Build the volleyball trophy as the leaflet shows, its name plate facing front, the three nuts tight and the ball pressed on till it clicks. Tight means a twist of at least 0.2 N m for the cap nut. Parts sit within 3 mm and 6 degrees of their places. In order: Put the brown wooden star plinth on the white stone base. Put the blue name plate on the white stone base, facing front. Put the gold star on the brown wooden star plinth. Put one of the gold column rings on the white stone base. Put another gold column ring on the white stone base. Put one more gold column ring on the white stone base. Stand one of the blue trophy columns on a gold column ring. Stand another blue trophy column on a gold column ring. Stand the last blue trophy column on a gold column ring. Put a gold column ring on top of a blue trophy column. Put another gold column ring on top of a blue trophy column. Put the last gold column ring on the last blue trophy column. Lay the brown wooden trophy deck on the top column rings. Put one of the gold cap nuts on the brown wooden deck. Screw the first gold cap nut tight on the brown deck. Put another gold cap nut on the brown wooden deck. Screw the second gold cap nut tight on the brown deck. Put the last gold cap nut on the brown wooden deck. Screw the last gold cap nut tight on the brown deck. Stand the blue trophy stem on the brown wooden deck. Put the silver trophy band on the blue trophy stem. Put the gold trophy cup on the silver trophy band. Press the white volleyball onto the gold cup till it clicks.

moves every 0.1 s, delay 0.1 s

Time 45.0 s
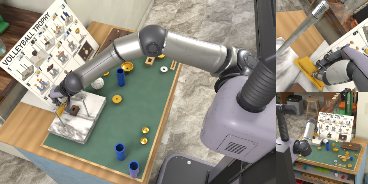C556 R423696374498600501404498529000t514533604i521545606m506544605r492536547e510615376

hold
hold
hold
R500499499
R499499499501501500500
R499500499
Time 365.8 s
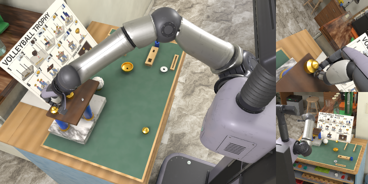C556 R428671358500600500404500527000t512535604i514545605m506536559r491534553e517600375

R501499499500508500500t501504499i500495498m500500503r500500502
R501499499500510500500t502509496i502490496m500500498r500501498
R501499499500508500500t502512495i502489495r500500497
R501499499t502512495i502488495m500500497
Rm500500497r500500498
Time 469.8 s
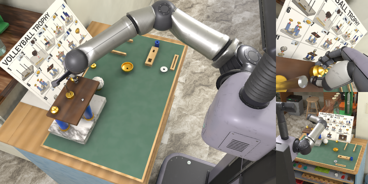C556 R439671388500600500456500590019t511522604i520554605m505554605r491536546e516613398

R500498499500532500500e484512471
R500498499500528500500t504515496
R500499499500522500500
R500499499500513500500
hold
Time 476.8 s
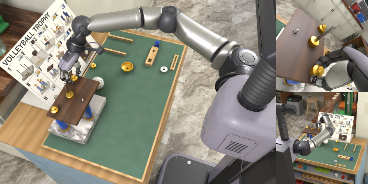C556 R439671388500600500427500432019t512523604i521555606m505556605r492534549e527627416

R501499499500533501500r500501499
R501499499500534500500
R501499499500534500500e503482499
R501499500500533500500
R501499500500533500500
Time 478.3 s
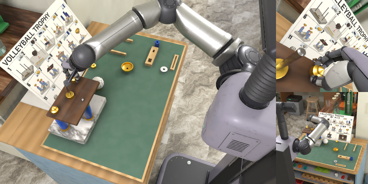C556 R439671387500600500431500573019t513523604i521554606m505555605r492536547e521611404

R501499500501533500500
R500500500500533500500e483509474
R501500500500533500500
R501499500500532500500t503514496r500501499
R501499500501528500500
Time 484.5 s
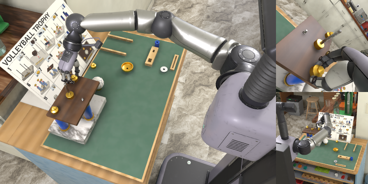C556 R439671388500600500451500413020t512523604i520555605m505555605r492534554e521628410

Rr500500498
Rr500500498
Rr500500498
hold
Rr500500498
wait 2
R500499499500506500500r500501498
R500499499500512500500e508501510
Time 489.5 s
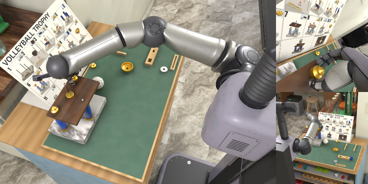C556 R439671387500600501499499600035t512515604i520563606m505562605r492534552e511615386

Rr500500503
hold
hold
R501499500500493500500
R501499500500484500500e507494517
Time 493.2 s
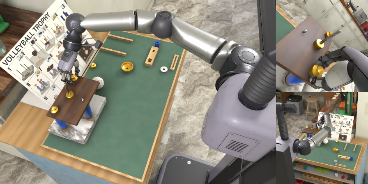C556 R438671388500600500451500413021t512521605i521556606m505554606r492534555e521629410

Rt501507498i499494498m500497498r500500499
Rt501512497i499491498m500495498r500500497
Rt501510497i499492498
hold
R501499499r500500498
Rt501510497r500500498
Rt501512497i499491498m499494498r500500498
Rr500500498
Rr500500498
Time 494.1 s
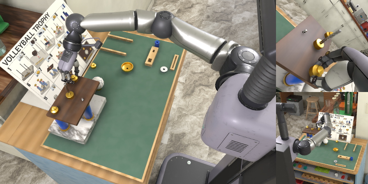C556 R438671388500600500451499413019t512523604i521555606m505554605r492534550e521629410

Rt501513497r500501498
Ri498491497r500501498
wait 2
R501499499501506500500r500501499
R501499499500512500500
R501499500500521500500
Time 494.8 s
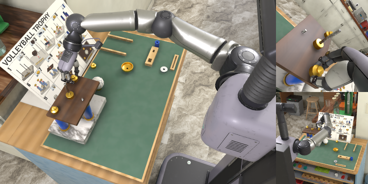C556 R439671388500600500446500416018t512523604i520555605m505553605r492536547e523628412

R501499500500527500500
R501499500500531500500
R501499499500533500500
R501499499500533500500e513482509
R501499499500533500500
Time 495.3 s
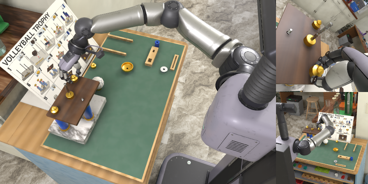C556 R439671388500600500415500448018t511523604i520555605m505553605r492536547e529622417

R501499499500533500500
R501499499500534500500
R501499499500534500500e500477491
R501499499500534500500
R501499499500533500500
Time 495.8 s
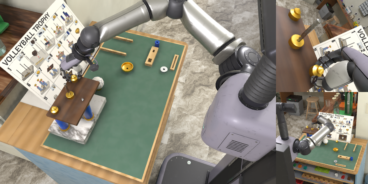C556 R439671388500600500400500496018t511523604i520554605m505553605r492536547e531612415

R500499499500533500500
R500499499500533501500t504513496e490487483
R500499499500534501500
R500499499500534500500
R500499499500534500500
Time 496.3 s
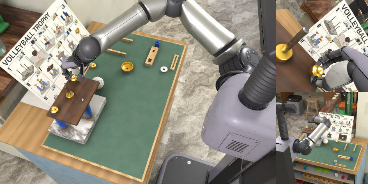C556 R439671388500600500410500544018t512523604i520554605m505552605r492536547e526606408

R500499498500533500500e485498477
R500498498501533500500
R500499498500533500500
R500499499500533500500
R500499499500534500500e483508476
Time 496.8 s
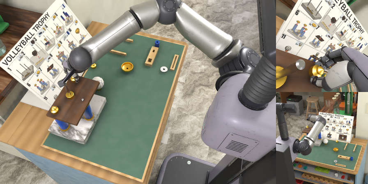C556 R439671388500600500443500582018t512522604i520554605m505552605r492536547e520605397

R500499499500534500500
R499499499500533500500
R499499499500532500500
R499499499500528500500
R500499499500522500500
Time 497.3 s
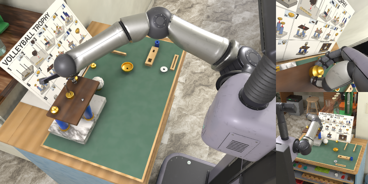C556 R439671388500600501488499599018t511522604i520553605m505552605r492536547e513611386

R500499499500513500500
hold
hold
hold
Rt504511498i499495499m500497499
Rt501504500i500498500m500499500
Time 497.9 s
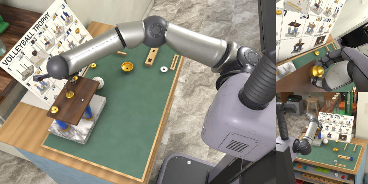C556 R439671388500600501500499600019t511522604i520554606m505553605r492536547e511613383

Rt500499500i500501500m500501500
Rt500498500i500502500m500502500
Rt500497500i500503500m500503500
Rt501496500i500504500m500504500
Rt502494500i500507500m500508500r500499504
Rt502497500r500498505
Rm501505500r500498507
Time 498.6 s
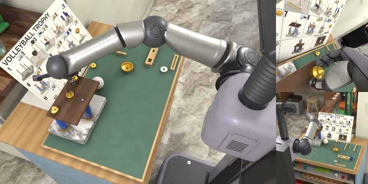C556 R439671388500600501499499600032t511516604i520560606m505560605r492535549e511613383

hold
Rr500500503
Rr500500502
hold
hold
R501499499500493500500
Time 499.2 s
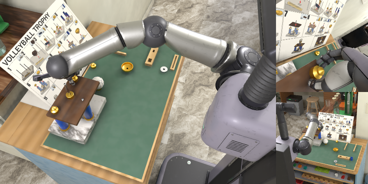C556 R439671388500600501499499600035t512515604i520563606m506563605r492534555e511613383

R500499499500484500500e507492515
R500499500500473500500
R501498499500464500500
R501499499500459500500e520484533
R502498499500457500500
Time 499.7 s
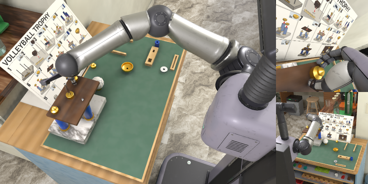C556 R439671388500600501460499592035t512515604i520563606m506563605r492534555e517607393

R501499499499457500500
R501499499499457500500
R501499499499457500500e520502532
R501499499500457500500
R501499499500457500500
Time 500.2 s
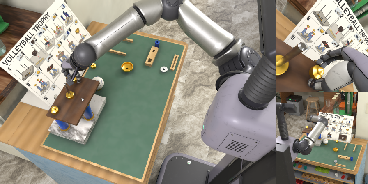C556 R439671388500600500416500554035t512515604i520563606m506563605r492534555e524605404

R500499499500457500500
R500499499500457500500e513519524
R500499499500457500500
R501499500500457500500
R501499500500457500500
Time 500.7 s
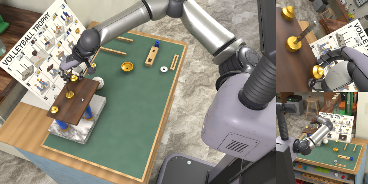C556 R439671388501600500401501486035t512515604i520563606m506563605r492534555e531613416

R501499500500457501500
R501500499500457501500e491532500
R500500499500456500500
R501500498500457500500
R500499498500463500500
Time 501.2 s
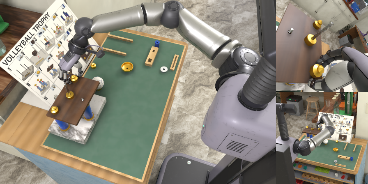C556 R439671388501600500430500429035t512515604i520563606m506563605r492534555e526625415

R501499497500472501500
R501499498500483500500
hold
hold
hold
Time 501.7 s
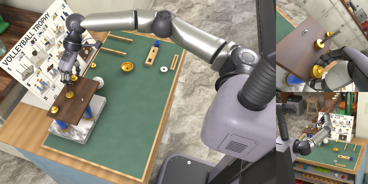C556 R439671388500600500451500413035t512515604i520563606m506563605r492534555e521628410

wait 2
Re500507501
Re500512501
Re499515500
hold
Re499509500
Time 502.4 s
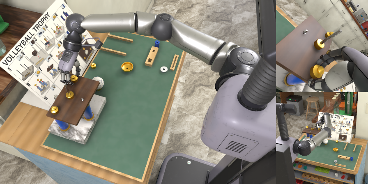C556 R439671388500600500451500413035t512515604i520563606m506563605r492534555e521632410

hold
hold
hold
R500499499
hold
Rt500505500i500494500m500495500
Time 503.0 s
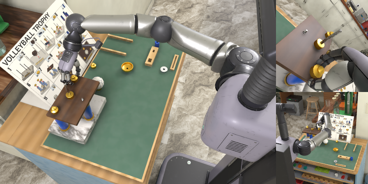C556 R439671388500600500450500413035t512515604i520563606m506563605r492534555e521633410

hold
Rt500505500i500494500m500495500
Rt500504500i500494500m500495500
Rt500504500i499499500m500495500
Rt500504500m500495500
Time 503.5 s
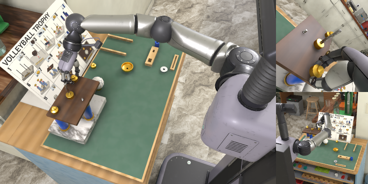C556 R439671388500600500450500413024t512521604i521557606m506557605r492534555e521633410

Rt500502499i499496499m500499499
Rt501507498i499492498m500497498r500500499
R501499499t501509498i499491498m500495498r500500497
Rt501509498
Rt501509498
Rr500500498
Rt501510497i499492498r500500498
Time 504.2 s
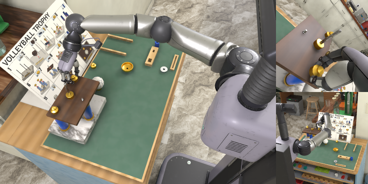C556 R439671388500600500450500413020t512523604i520556606m506555605r492534552e521633410

Rt501511497i499491498m499495498r500500498
Rr500500498
Rt501511497r500500498
Rt501512497m500495498r500500498
Rr500501498
hold
Ri499490497m500495498
Rt501513497r500501499
hold
R501498499500501500500
R501499499500506500500r499501500
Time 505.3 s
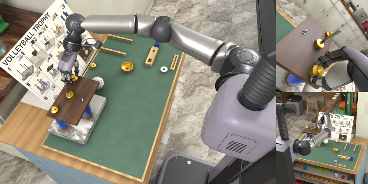C556 R439671388501600500450500413019t512523604i521555606m505555605r492535547e521633410

R501499499500513501500
R501499499501522501500
R501499499501529500500
R501499499500532500500
R501498499500533500500e516491515
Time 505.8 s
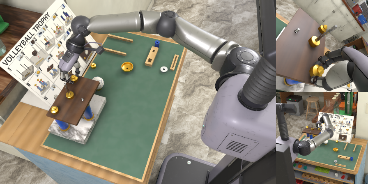C556 R439671388500600500425500434018t510524604i521555606m505554605r491536547e527631417

R501498499500533501500
R501498499500533501500t504511497m500496499
R500499499500533501500t504508498i498493498m500497499
R500499499500534500500
R500499499500534500500t504508498
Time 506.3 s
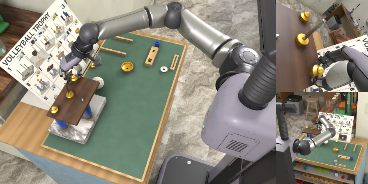C556 R439671388500600501404500473019t510523604i521555606m505554605r491536547e531627420

R500499499499534500500t504509498i498493498e497489494
R500499499500533500500
R500498498500533500500
R500498498500533500500t505510497i498493498e489492488
R500498498500534501500t505511497i498492498
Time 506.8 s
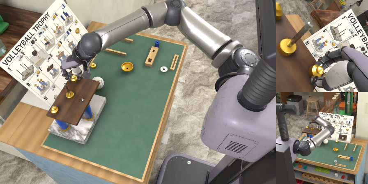C556 R439671388500600500404500527018t511523604i520554606m505553604r491536547e529621416

R500499498500534501500t505513496
R500499498500534500500t505514496i499492497m500497499
R500499498500533500500e483498479
R500499498500533500500t506514496
R500498498500534500500i498492498
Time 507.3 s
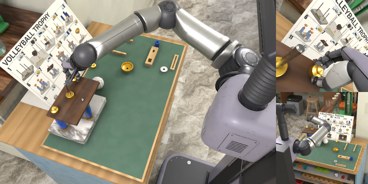C556 R439671388499600500429499570018t509523604i521553605m505553604r491536547e522619408

R500498498500534500500
R500499498500534500500e482504472
R500499498500531500500t508514496
R500499498500525500500
R500499498500518500500
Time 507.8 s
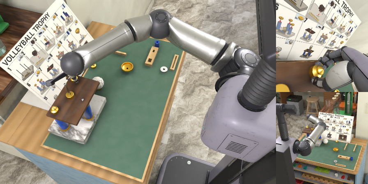C556 R439671388499600501469499595018t509523604i520553605m505553605r491536547e515620398

R500499499500513499500
R500499499500512499500t510514496
R499499499500511500500
R500499499499511500500
R499499499499509500500
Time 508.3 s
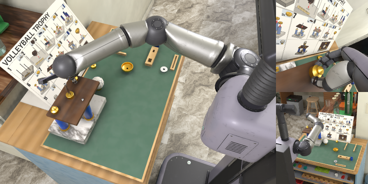C556 R439671388500600501486499599018t509523604i520554606m505553605r491536547e513621393

R499499499499508500500
R499499499500506500500
R499499499500506500500
R499499499499506500500
R499499499499505500500
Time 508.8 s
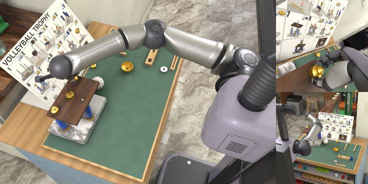C556 R439671388499600501495499600018t509523604i520554606m505553605r491536547e512621390

hold
hold
R500500499500500500500
hold
hold
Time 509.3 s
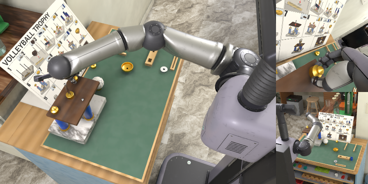C556 R439671388499600501498499600018t509523604i520554606m505553605r491536547e511622389

hold
hold
R500499499500500500500
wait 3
Rt507508498i499494498m500498499
Rt501501500i500499500m500499500
Rt500499500i500501500m500501500
Rt500498500i500503500m500503500
Rt501497500i500504500m500504500
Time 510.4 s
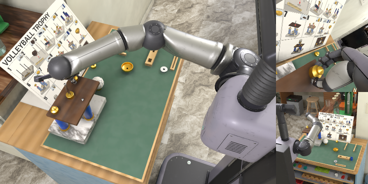C556 R439671388499600502498498600021t508521604i520555606m505554605r491536547e511621389

R501500499t502494500i500508500m500507500r500499501
Rt503494500m500506500r500499504
Rt503497500m500505500r501498505
Rr501498505
Rr500499504
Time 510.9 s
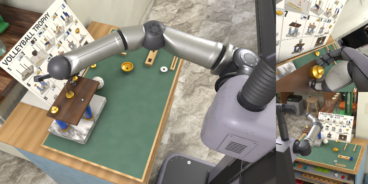C556 R439671388499600502498498600035t512515604i520563606m505562605r491534551e511622389

Rr500500503
hold
hold
R500499499499494499500
R500498500499485499500
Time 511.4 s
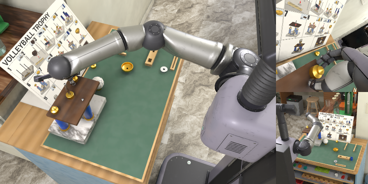C556 R439671387500600501497499600035t512515604i520563606m505563605r492534555e511621389

R500498500499474499500
R500498500500465500500
R501498499500459500500e520492536
R501499499500457500500
R501498499500457500500
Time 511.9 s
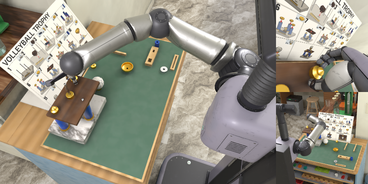C556 R439671388500600501449499586035t512515604i520563606m505563605r492534555e518618402

R501499499499457500500e522501532
R501499499499457500500
R501499499499457500500
R501499499500457500500e519509524
R501499499500458500500
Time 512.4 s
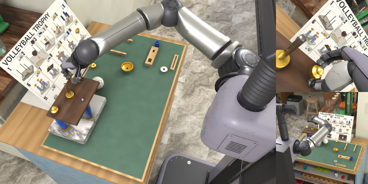C556 R439671388500600500407500537035t512515604i520563606m505563605r492534555e527619414

R501499499500464500500
R500499499500473501500
R500499499500484501500
hold
hold
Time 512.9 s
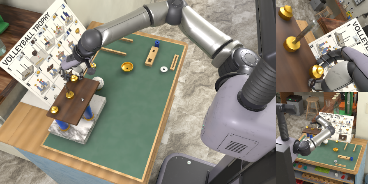C556 R439671388499600500400499500035t512515604i520563606m505563605r492534555e531622419

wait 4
R501499498
R501499497
hold
hold
hold
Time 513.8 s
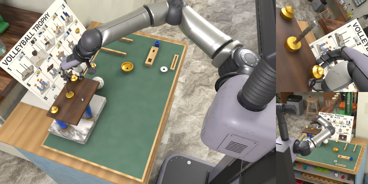C556 R439671387499600500400499500035t512515604i520563606m505563605r492534555e531622419

Rt500504500i500494499m500497500
Rm500496500
R500499499i500494500
Rt500503500i500496500m500496500
Rt500503500i500496500m500496500
Rt500503500i500495500m500496500
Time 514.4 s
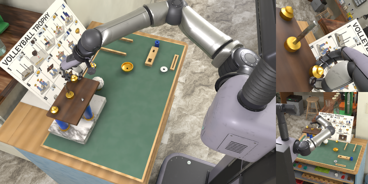C556 R439671387499600500400499500024t512520604i520556605m505557605r492534555e531622418

Rt500499500i499500500m500496500
Rm500496500
Rt500501500i499498499m500501500
Rt501510498i499493498m500497498r500500499
Rt502518496i499489498m500493497r500500497
Rt501514497i499491498m500494498
Rt501515496i499491498m500493498
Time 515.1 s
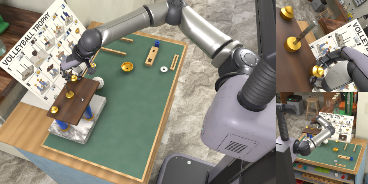C556 R439671387499600500400499500020t513522604i520554605m505554604r492534553e531622418

Rt501516495i499490496r500500498
Rm500493497r500500498
Ri498490497r500500498
Rr500500498
hold
Rt502517495r500501498
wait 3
R501499499500502500500r500501499
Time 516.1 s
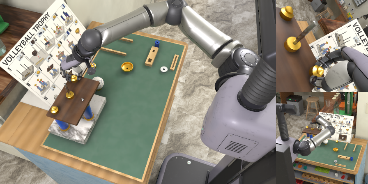C556 R439671387499600500400499500019t513522604i520554605m505554605r492535548e531622418

R501499499500505500500
R500499499500508500500
R500499499501508500500t501516496
R501499499501506500500
hold
